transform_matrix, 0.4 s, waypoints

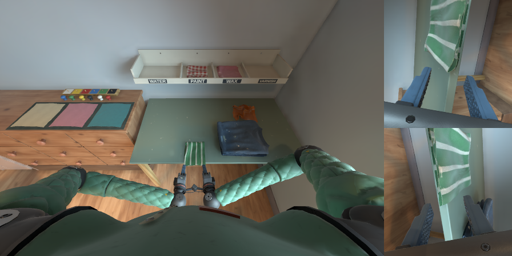R 432 -79 792, 91 10 -40, 39 9 92, 47. L 432 53 791, 92 -10 -37, -36 9 -93, 50. Base. Head 0 52. Camera 135 0 1621, 61 0 -79, 0 -100 0
right matrix: -0.130 0.387 0.913 0.432 0.990 0.093 0.102 -0.079 -0.046 0.918 -0.395 0.792; gripper: 0.047
left matrix: -0.129 -0.358 0.925 0.432 -0.990 0.092 -0.102 0.053 -0.049 -0.929 -0.366 0.791; gripper: 0.050
base: 0.000 0.000 0.000
head: 0.000 0.906

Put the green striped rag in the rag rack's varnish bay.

right matrix: -0.123 0.274 0.954 0.429 0.990 0.094 0.101 -0.079 -0.062 0.957 -0.283 0.768
left matrix: -0.123 -0.275 0.954 0.431 -0.991 0.093 -0.101 0.042 -0.061 -0.957 -0.284 0.771
base: 0.000 0.000 0.001
